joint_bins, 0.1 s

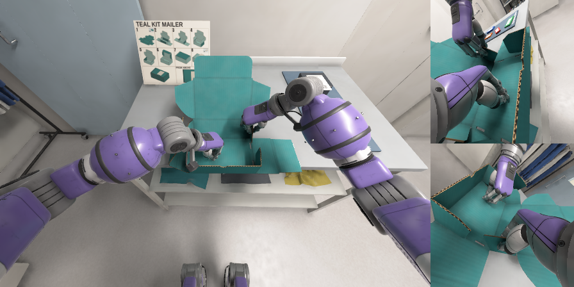R joints 58 32 -30 97 63 -80 -55, 521 -133 889, 23 -10 -97, 12 99 -7, 0, tips 13 38 124, 17 51 125, 5 52 124, -13 52 121. L joints 63 35 -64 111 42 -60 9, 441 11 836, 5 3 -100, -56 83 0, 0, tips 14 -45 123, 23 -46 124, 5 -46 122, -10 -43 56. Torso joints 452. Base. Head 0 54. Camera 149 0 1327, 58 0 -81, 0 -100 0

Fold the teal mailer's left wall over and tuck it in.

123 128 127 138 115 130 144 0 129 128 128 128 127 128 128 128 128 128 128 128 128 128 128 128 128 128 128 0 128 128 128 128 128 128 128 128 128 128 128 128 128 128 128 128 128 128
